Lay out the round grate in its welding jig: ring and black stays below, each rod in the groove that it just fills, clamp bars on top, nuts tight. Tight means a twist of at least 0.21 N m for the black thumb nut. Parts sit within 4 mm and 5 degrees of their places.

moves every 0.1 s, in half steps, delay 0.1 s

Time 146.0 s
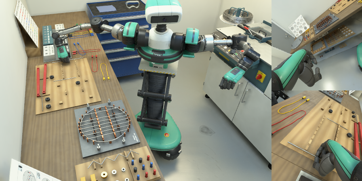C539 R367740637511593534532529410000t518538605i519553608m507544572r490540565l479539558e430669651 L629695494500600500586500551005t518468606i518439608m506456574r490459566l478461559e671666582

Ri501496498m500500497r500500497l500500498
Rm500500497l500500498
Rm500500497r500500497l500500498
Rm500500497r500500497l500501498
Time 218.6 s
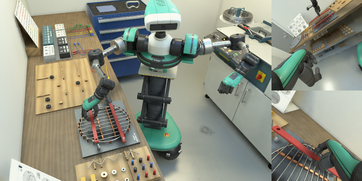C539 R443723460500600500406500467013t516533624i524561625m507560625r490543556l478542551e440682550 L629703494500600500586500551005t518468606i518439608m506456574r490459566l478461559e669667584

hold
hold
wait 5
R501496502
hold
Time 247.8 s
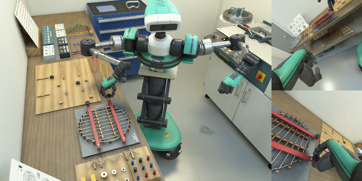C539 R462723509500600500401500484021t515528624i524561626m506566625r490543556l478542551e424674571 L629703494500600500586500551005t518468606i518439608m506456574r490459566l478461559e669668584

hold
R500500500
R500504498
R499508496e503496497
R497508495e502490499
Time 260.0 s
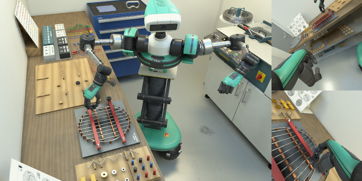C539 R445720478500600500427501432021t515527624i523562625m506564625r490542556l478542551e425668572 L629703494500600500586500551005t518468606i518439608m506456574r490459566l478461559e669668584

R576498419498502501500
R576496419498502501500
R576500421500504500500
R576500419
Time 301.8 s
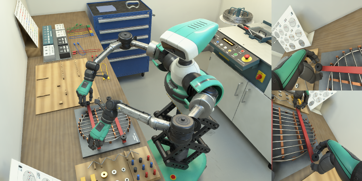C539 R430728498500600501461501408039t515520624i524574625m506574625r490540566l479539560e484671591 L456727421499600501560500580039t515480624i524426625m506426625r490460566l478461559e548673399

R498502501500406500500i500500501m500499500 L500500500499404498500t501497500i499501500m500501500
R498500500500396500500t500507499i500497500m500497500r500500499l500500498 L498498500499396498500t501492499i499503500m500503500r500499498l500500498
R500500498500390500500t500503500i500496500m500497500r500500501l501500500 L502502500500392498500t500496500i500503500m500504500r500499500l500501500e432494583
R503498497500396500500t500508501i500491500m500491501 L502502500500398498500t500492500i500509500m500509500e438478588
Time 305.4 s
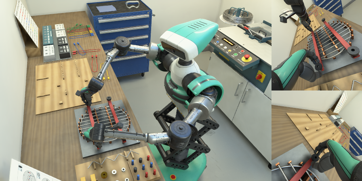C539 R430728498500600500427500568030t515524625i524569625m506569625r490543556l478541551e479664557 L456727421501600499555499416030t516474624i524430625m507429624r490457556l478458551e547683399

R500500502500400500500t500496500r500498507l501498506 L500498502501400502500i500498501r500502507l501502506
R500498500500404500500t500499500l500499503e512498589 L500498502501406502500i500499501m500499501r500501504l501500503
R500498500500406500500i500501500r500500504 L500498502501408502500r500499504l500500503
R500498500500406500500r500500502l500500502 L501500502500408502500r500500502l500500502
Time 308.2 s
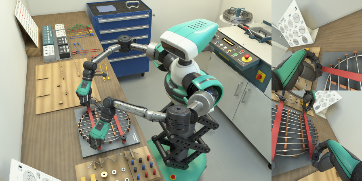C539 R430729498500600501452501412022t515529624i524566625m506566625r491540558l479540553e484675592 L456727422501600500567500574021t518471624i524436624m506435625r490459558l479460552e548665401

R500498500498588500500 L503498497502590500500
R500498500500592500500t502514496r499501499l500501499e492492480 L503498497501592502500t495488496r499499499l500499499e555516466
R500496500500596500500 L503498497501594502500
R500498500500594500500 L503498497500592502500
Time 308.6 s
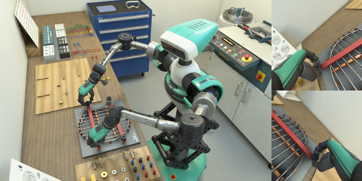C539 R431729498501600500412501453022t515530624i524566625m506566625r490541557l478541551e484673591 L456727422501600500597499524021t517470624i524435624m506434625r490459557l478459551e557668395

R498498500500590500500r500502499e481486438 L501498496500590502500r500498499
R498498500500586500500 L501498496502588500500
R500498500500588500500 L499496496502588500500
R500498500500592500500e489490415 L499496498501590502500t496489497m501508497e464548514
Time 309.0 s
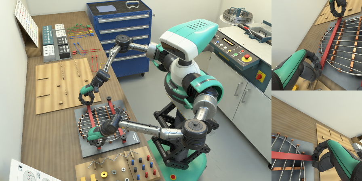C539 R431729498500600499401500516022t515529624i524566625m506566625r490543556l478542551e480671579 L457727421501600499592499460021t516470623i524435624m506434625r490457556l478459551e560673392

R500498500500598498500 L499498498501596502500
R500498500500604498500t502514496i498494499m500495498e497504399 L499498498500604500500t496489497
R500500502500604498500t501507498i499497499m500498499e505498400 L499498498500606500500t498495499i500502500m499504499
R500500502502598499500t500499500i501500500m500501500e514490405 L499498498500600500500t501500500i499500500m499500500
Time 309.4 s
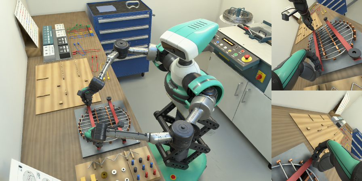C539 R431729498500600499438501578022t515529624i524566625m506566625r490543556l478542551e478671560 L457728421500600499542499409021t516471624i524435624m507434625r490457556l478459551e549681398

R500498500502570499500i501500500e514494429 L498496500500572500500t500501500i500499500
R500496500500500500500i500502500m500502500e506472491 L500498502500504500500t500501500m500499500
R500498502500438500500t501499500i500502500m500502500e499460549 L501498502500440500500t499502500i500499500m500498500
R503498503500406500500t501498500i500504500m500503500 L504498501500408500500t499502500i500497500m500497500
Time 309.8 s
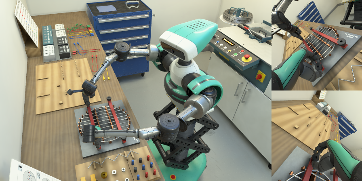C539 R430728498500600500452500588027t515526624i524568625m506567625r490543556l478542551e480665551 L456727421500600499525499403025t517473624i524433625m506432625r490457556l478459551e541681404

R504500501500396500500t500493499i500506500m500506500r500500503l500499503 L504498501502396500500t499507500i500493500m500494500r500502504l500500502
R501500502500396500500t500493499r500499504 L501500502502396500500i500492500l500501503e582482449
R500500500500402500500t500495500i499503500r500498507l501498506 L500498502501402502500t499505500i500495500r500502507l501502506
R500500500500406500500m500502501 L500498502501408502500i500499500r500500504
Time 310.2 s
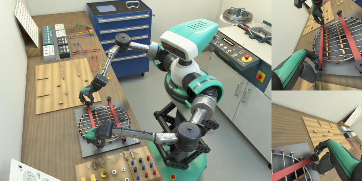C539 R430728498500600500409500541038t515520624i524573625m506573625r490542559l478541554e480662565 L457727421501600499579499439037t516479624i524426625m506427626r490459559l478459553e555680394

R500498498500408502500t500500501r500500504l500500503e512508581 L500500502500410502500r500500504l500500503
R500498498498408501500r500500502l500500502 L500500502500412500500r500500502l500500502
R500498500498406500500r500500502l500500502e517516570 L500498500500408500500r500500502l500500502
R500498502500402500500 L500498502500402500500r500500502e472492514
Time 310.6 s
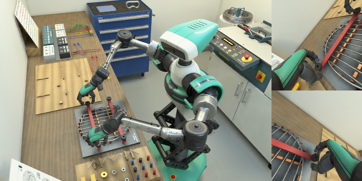C539 R430729498500600500403500475040t515519625i524573625m506574626r490541564l478540558e482664582 L457728421501600500600499501039t515480624i524426625m506426626r490459564l478460558e560674392

R500498500498404501500r500500502 L498498500498404500500
R498500500498410501500r500499501 L498502500498410500500r500501501l500500501
R498498500498414500500 L498498500498414500500r500501501
R498498500498414500500 L500500500498414500500e439490543
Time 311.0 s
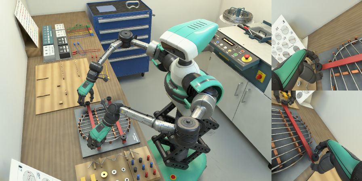C539 R430729498500600501440501420039t515519625i524573625m506574626r490540566l478539559e484669591 L457727421500600501577500564039t515480624i524426625m506426626r490459566l478461559e553673396

R499498498498414501500e486562480 L500500500499414498500
R500500500500408502500t500502500m500499500 L500500500500410498500e433488558
R500506502500400498500t500506499i500498500m500497499e477550431 L500502500500400498500t500496499i499501500m500503499r500500499
R499498498500392500500t500503500i500499501m500497500 L498498500499392498500t500499500i500501500m500503499r499500500
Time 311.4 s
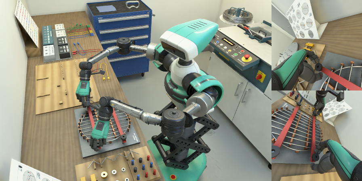C539 R430729498500600501502501400038t515520625i524573625m506574626r490540566l478539559e482679587 L456728421499600501522499597039t515480624i524426625m506426626r490460566l478461559e540671405

R500502498500390498500t500507500i500494501m500493500 L502502500501388496500t500493500i500507500m500508500r499500500e430502589
R503500497500414498500t500509500i500489500m500489500 L503502503500412498500t500491501i500511501m500510501r500500501e452486575
R505498497500456500500t500505499i500497499m500498499 L501494502498458500500t500490500i500511500
R504496501t500499500i500497500m500499500 Lt500498499i500499499m500500499r501500500
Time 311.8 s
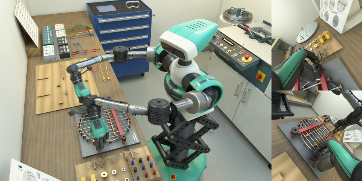C539 R430729497501600500564499423024t515527625i524566626m506566626r490540566l478539559e477683565 L456728421499600500456500590025t515474625i524434626m506434626r490460566l478461559e527671421

Rt500506498i499497499m500498499 L504498501500498498500t501493497i499498498m500502497r500500497l501500498
Rt501512497i499493498m500494498r500500498l500500498 Lt501487495i499501498m500503496
Rt501517495i499491497m500492497r500500497l501500497 Lr500500497l501500497
Ri499492498 Lt501487497i500505500m500505499r500500497
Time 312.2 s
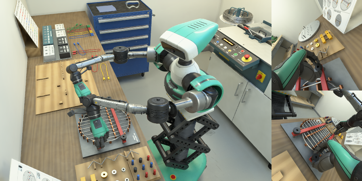C539 R430729498500600500566500425022t515528624i523565625m506566625r490540565l478540558e477682563 L456728421500600500454500589023t515472623i523434624m506435624r490460564l479461558e526670423

R500498500500508500500t501515496r500500497l501501498 L500498498500508500500r500500497l501500498
R498498500500546500500r500500497l500500498 L501498496500546500500r500500497l501500498
R498498500500586500500l500500498e511498605 L500498498500586500500t501486497i499506499m500506499r500500497l500500498
R500498500498606500500r500500497l500500498 L500498498500606500500m500506498l500500498e565474423
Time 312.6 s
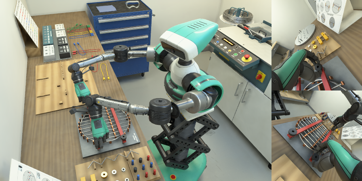C539 R430729498500600501539501408021t516529624i524565625m507565625r490540561l479540555e478683574 L456727421500600500484500599022t515472624i524435625m506436624r490460560l479460555e531668416

R500498500498608500500 L500500498502610500500r500499497l500500498
R500498500498602500500r500501497l500501498 L502500499502602500500l500499498e571486432
R498498500498594501500 L502500500500594500500
R500498500498590501500 L502500500500590500500
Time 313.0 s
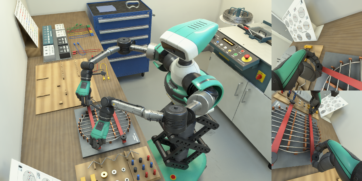C539 R430729498501600501473501404021t515529624i524564625m507565625r490540558l479540553e482680588 L457727421501600500548500588021t516472624i523434625m506437624r490460558l479460553e542665405

R500498500498588500500r499501499l500501498 L502500500502590500500m500505498r499499499l500499499e564510453
R500498500498588500500e500486498 L502500500502590500500
R500498502500592500500 L501500502500594502500
R500498502500596500500t501514496m499492497r500501499 L501500502500596502500i499507498r500499499l500499499
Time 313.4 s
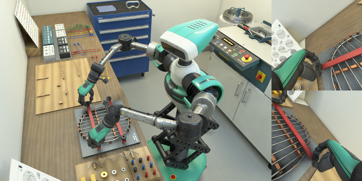C539 R431729498501600500420500440021t515529624i524564625m507566625r490541557l478542551e484675592 L457727421501600500592499540021t516471624i523434625m506436625r490459557l478459552e554667396

R500498502500594500500 L502498500502594500500
R500498502500588500500 L502498500502590500500e510520492
R500498502500586500500 L501498502501586502500
R500498502500588500500e485492423 L501498502501588502500e481544504
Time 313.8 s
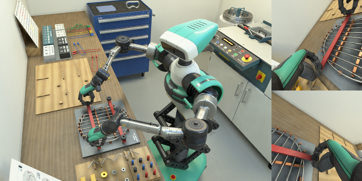C539 R430729498501600499400501502021t516528624i524564625m506565625r490542556l478542551e480674582 L457728421501600499596499474021t516471624i523433625m506435625r490458556l478458551e560671392

R500498502500590500500e489488415 L501498502502592500500e462560514
R501498502500596500500 L501498502500598500500
R501498502500604500500t500514496i499494498m500494498r500501500e498504403 L501498502500606500500t500489497r500499500
R503500503500604498500t500506498i500498499m500497499e507488399 L503498503500604500500t500495499i500503499m500503499
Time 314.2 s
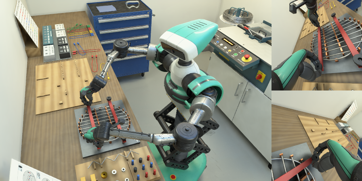C539 R430729498500600499432501573021t515528624i524564625m506565625r490542556l478542551e478673560 L456728421500600499549499413022t515471624i523433625m506435625r490458556l478458551e548682398

R503500503502598499500t501500500i500501500m500501500r500499500e515476399 L504498501500598500500t501500500i500499500m500499500r500501500
R504498501502564500500t501500500r500499500e516474432 L504498501500566500500t501500500r500501500
R502498500500492500500t500499500i500502500m500502500 L503498503498494500500t501501500i500498500m500499500
R501496502500434500500t500499500i500502500m500502500e496470554 L504498501498434500500t500501500i500498500m500498500
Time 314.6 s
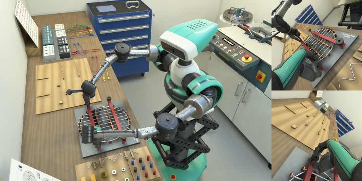C539 R430729498500600500465500594025t516526624i524565625m506567625r490541556l478542551e480668548 L456728421500600500511500401025t515473624i523432625m506434625r490458556l478458551e537682407

R501496502500404500500t500497500i500504500m500504500 L504498499498404500500t500502499i500496500m500496500
R502498500500394500500t499493500i500508500m500506500r500499502l500499501e501470595 L502498500500394500500t500507499i500495500m500493500r500501504l500501501
R500500502500396500500r500499506l500498505 L500498502501396502500t500506500l501502505
R500498502500402502500t499496500m500504500r500499505l500498504 L500498502501402502500r500501507l500502504
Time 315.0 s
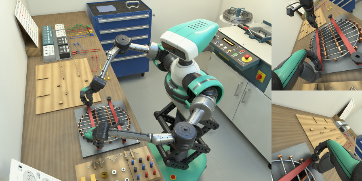C539 R431729498500600500416500555034t515522624i524571625m506571625r490541557l478541551e480663561 L457728421501600499568499426034t515477624i523428625m506429625r490459558l478458551e551682396

R500498500498408501500l501499506 L500500500500406502500l501502506e544468479
R500498498498410500500r500500502 L501498502500410502500r500500504
R500498500500410500500r500500502l501500504e516508573 L501498502500412502500r500500502l501501504
R500498500500406502500r500500502l500500502 L500500500500408502500r500500502e488492506
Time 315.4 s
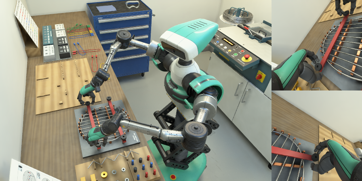C539 R431729498501600501402501482040t515519624i524574625m506574625r490540563l479539558e482664582 L457728421501600500600499494039t515480624i523426625m506426625r490460564l479461558e560675392

R498498500498402501500r500500502 L498500500500402502500r500500502
R498498500498404501500r500500502l500500501 L498500500500406500500
R496496501498412501500r500500502 L498498501498414500500
R498498501498416500500 L500498502498416500500
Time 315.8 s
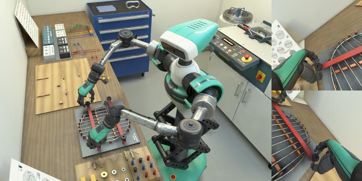C539 R430729498501600501435501424040t515519624i524574625m506574625r490540565l479539560e484669591 L457728421500600501581499558039t515480624i523426625m506426625r490460566l479461559e553674396

R498498500498416500500 L500500500498416500500
R498498500498416501500e486560480 L500502500498416500500e438488547
R498500500500410502500t500501500 L500500500499410498500t500499500
R498502501500400500500t501505500i500498500m500498500l500500499 L500498500500400498500t500494499i500502500m500502500r500500499l500500499e429500568
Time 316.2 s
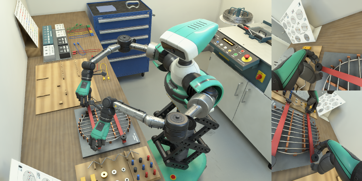C539 R430729498500600501493501400040t515519624i524574625m506574625r490540566l479539560e482679587 L456727421499600500531500595039t515480624i523426625m506426625r490460566l479461559e540673405

R499500498500392500500t500502500l501500500 L500502500500394498500t500498500r499500500l500499500e429502578
R500500498500390500500t500507500i500493500m500493500 L502502499499390498500t500493500i500507500m500507500r499500500e432488589
R503498497500414500500t500510500i500489500m500489500 L502500500499414498500t500491500i500511500m500511500r500500501l500500501e451480577
R502498499500458500500t500504500i500499500m500499500 L500496500500458500500t500496500i500501500m500501500r501500500l500501500
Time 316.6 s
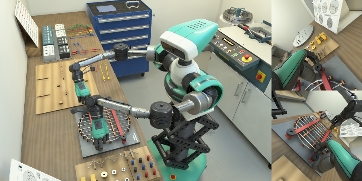C539 R430729498500600499562499421027t515526624i524568625m506568625r490540566l479539560e477682565 L456728421500600500459500591027t514475624i523433625m506433625r490460566l479461559e527671421

R502498500502488500500t500499500i500499500m500499500 L502496500t501492498i500500499m500500499r500500497l500500498
Rm500499500 Lt502487496i499501499m500501498r500500497l501500497
Rt500506498i499495499m500495499l500500499 Li499503499m500503498r500500497
R500498500502508500500t501514497i499492499m500493498r500500497l500500498 L501498496500508500500t501482495i499508499m500507498r500500497l501499497
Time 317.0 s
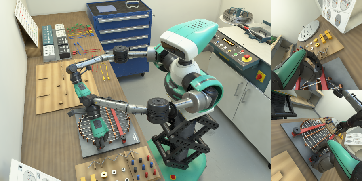C539 R430729498500600500566499425025t515526624i524566625m506565625r490540566l479539559e477681563 L456728422500600500454500589023t516472624i523433625m506434624r490460563l479461557e526671423

R500498502502546500500t502521494i498489497m500491496l500500497 L501498496500544500500t502478492i499510497m500509497e523466472
R500498502500586500500t502521494i499489497m500490496r500500497 L503498497500586500500t502477492r500500497l500500498
R501498502498606500500t503522493i498488496r500500497l500500497 L505498497498606500500t503476492i499510497m500510497r500500497l500500498
R502498500498610500500t503523492i498487496m499489496r500500497e527480603 L503498497500610500500t502476492l500500498
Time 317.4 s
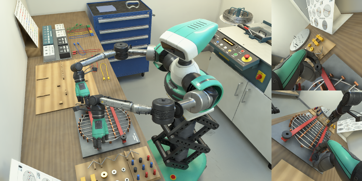C539 R430729498501600501520501402020t514529624i524565625m507564625r490540562l479539556e479682580 L456728422500600500504500600021t516471624i523435624m506435624r490460560l479460554e534665413

R502498500498602501500t504523492l501501498 L503498497500604500500t501476492r500499497l500499498
R502498500498594501500r500500497l501501498 L502498499500596500500m500508497l500499498
R500498498498590500500l500501498 L502498499500590500500
R500498498498588500500 L502498499500590502500
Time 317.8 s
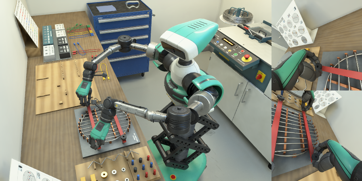C539 R430729498501600500451501413020t514529624i524565625m506564625r491540559l479540553e484675592 L456728421501600500568499573021t517471624i523435625m506435624r490459557l478459552e548665400

R500498498500588502500r500501498l500500498 L502498499501590502500t500476492m500509497r500499499l500499499e561514459
R500498498500592502500e492490480 L502498499502592500500
R500498498500596500500 L502498500500596500500
R500498498500594500500r499501499l500501499 L500498500500594502500t499478492r499499499
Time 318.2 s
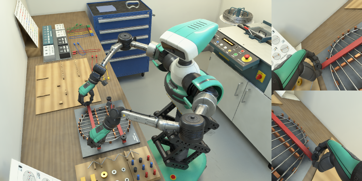C539 R430729498501600499411500454020t514529624i524565625m506564625r491541557l479540552e483673590 L457728421501600500597499523021t517470624i523434625m506434625r490458556l478458551e557667395

R500496498502588500500 L500498500501590502500
R500498500502586500500e482486426 L500498500501588502500
R498498500500588500500t505523492r500502499 L500496500501590502500
R498498500502592500500e489490413 L500496500502592500500e464550514
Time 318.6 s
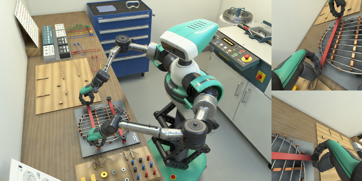C539 R431729498501600499403501526020t514529624i524565625m506563625r490542556l478541551e479671574 L457728421501600499587499451021t515470624i523434625m506434625r490458556l478458551e558675393

R498498500502598500500 L500498500502598500500
R498498500502606500500t504522493i498489497m500491497e499504399 L500498500500604500500t501480493i499510497r500499500
R500498500500604500500t502510498i499495499m500496499e505498399 L500496502500604502500t501491498i500504499m500505499
R500498500500598500500t501500500i500501500m500501500e514488405 L500498502500598500500t501500500i500499500m500501500r500501500
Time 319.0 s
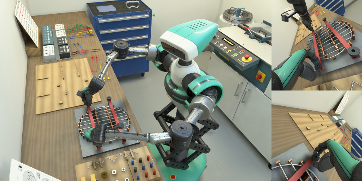C539 R431729498500600499446501584021t514528624i523565625m506564625r490543556l478541551e478671555 L457728421500600500531500405021t515470624i524434625m506434625r490457556l478458551e543682402

R500498500502566500500t501500500 L501498502498566500500t500501500m500499500r500501500
R500498500502496500500t501499500i500502500m500501500e506474491 L501498502498494500500i500498500m500498500
R501498502500436500500t501499500i500502500m500501500e499458549 L502498500498434500500t499500499i500497500m500497500
R501496502500406500500t501497500i500504500m500503500 L504498499498404500500t499501499i500496500m500496500
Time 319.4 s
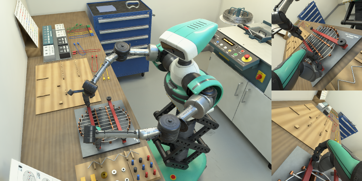C539 R430729498499600499451500587025t514526624i524567625m506566625r490543556l478541551e480665551 L456728421500600500527500404026t515473624i524432625m506432625r490458556l478458551e542682403

R502498500502396500500t501493500i500507500m500509500r500498503l501498502 L504498501500394500500t500508500i500494500m500494500r500502502l500501501
R500498500502398500500m501510500r500499503l500498505 L500498502500396500500t500507500m500495500r500501506l501502505e579476453
R500498502500404500500t501496500m501506500r500498507l500499504 L500500502500404502500m500497500l500502504
R500498502500408500500t500499500m500501500r500499504l500499503 L500500500500408502500r500500504l501502504
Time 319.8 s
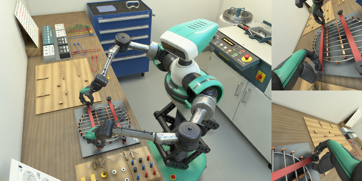C539 R430729498500600500408500539039t515520624i524573625m506574625r490542559l479540554e480662566 L457728421501600499580498440038t515479624i524427625m506426625r490460560l478460554e555679394

R500498500500410500500 L500500500501410502500r500500502l501501504
R500498500500412500500m500499500r500500502l500500502e515514575 L500498500500410502500r500500502l501500504
R498500501498408500500l500500502 L500500500500408502500r500500502e490484506
R498500501498404500500r500500502 L500500502498404501500r500500502
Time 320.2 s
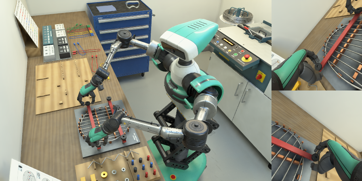C539 R431729498501600501407501464039t515520624i524574625m506574625r490541563l478539557e483665586 L457728421501600501599499511039t515480624i524426625m506426625r490459564l479461559e560673392

R498498501498406500500r500500502l501500502 L498498501498404500500r500500502l500500501
R496500501498412500500 L498498500498410500500r500500502
R496500501498416500500r500500502l501500502 L499498498498414500500
R496498499500416500500l500500501 L499500498498416500500
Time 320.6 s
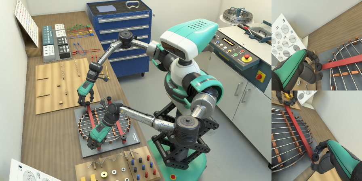C539 R430729498500600501442501418039t515520624i524574625m506574625r490541565l479539559e484669591 L457728421500600501576499565039t515480624i524426625m506426625r490460566l479461560e553672396

R498498500500416500500t500501500i500499500e485560476 L500500500498416500500e437490549
R498500500500410500500t500502500m500499500 L500500500499408498500e433486560
R500504502500400498500t501509498i500496499m500496499r500500499l500500499 L500498500499398498500t501493499i500503500m500504499r500500499l500500499
R500500500500392498500t500503500i500497500m500497500r500499500l501500500 L500500500499392498500t500498500i500502500m500502500r500501500l501500500e429512578
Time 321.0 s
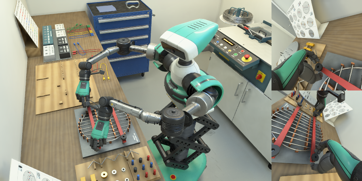C539 R430729498499600501504501400037t515521624i524573625m506574625r490541566l479539560e481680586 L456728421499600501520499598039t515480624i524426625m506426625r490459566l479461560e540670406

R500500498500390498500t500507500i500493500m500493500 L500502500499392498500t500494500i500507500m500508500e437496588
R503498497500418500500t499505501i500493501m500493501l500500501 L502500500499418498500t500492501i500510501m500510501r500500501e452488575
R505498497500460498500t500508498i500496499m500496499r500500499l500500499 L502494500498462500500t500496500i500502500m500502500r500499500
Rt501517495i499492498m499493497r500500497l500500497 Lt501486497i499505499m500505498r500500498l500500498
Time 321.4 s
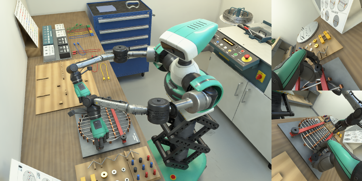C539 R430729497500600499565499424025t515527625i524567626m506566626r490540566l479539560e477682565 L456728421500600500455500589025t515474624i524434626m506434626r490460566l479461560e527670422

R502500500502500500500t502524491i498489496m499491495 L502498500500500500500t502477492i498508496m499508495r500500497
Rr500500497 Lt502477492i499510497m499509496r500500497l500500497
Rt503523492i498489496m500489496r500500497l501501497 Lt502476492i499512496m499510496r500500497l501500497
Rr500500497 Li499512497m500510497r500500497
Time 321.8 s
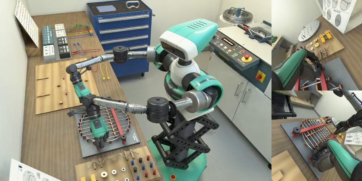C539 R430729498500600500566500425021t515530623i523566625m505566624r490540563l479539557e477682563 L456728421500600500454500589021t515471624i524434625m506435624r490460563l479461557e526670423

Rr500500497 Lr500500497l501499498
Ri499489497r500500497l500500498 Lr500500497l500500498
R500498498t502515495i499493498m500494498l500500498 Lm500508497l500500498
Rr500501497l500500498 Lr500499497l500500498
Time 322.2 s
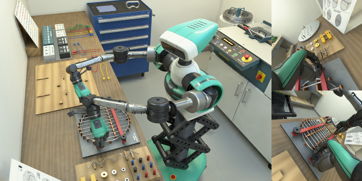C539 R430729498500600500566500425021t515529624i524565625m506565624r491540559l479540554e477682563 L456728421500600500454500589021t515472624i524435625m506437624r490460560l479460554e526670423

Rl500501498
Rt501517495i499492498m500493498
Rt502520494i499491498m500492498r499501499 Lr500499499l500499499
R500498498500510500500t502523492i498489497m500490496r499502499l500501499 L500498498500510500500
R500498498500550500500m500490496 L500498498500550500500
